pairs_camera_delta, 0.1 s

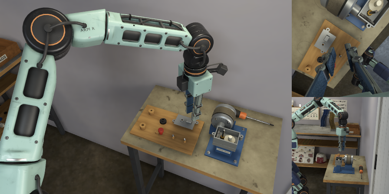R 156 48 830, 9 70 71, 39 63 -67, 26. Base. Camera 773, -8 -70 -71

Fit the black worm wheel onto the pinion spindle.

position x=-38 y=-5 z=+33 rotation rx=+1.6 ry=+15.0 rz=+15.3 | base forward=+0 left=+0 turn_left=+0.0
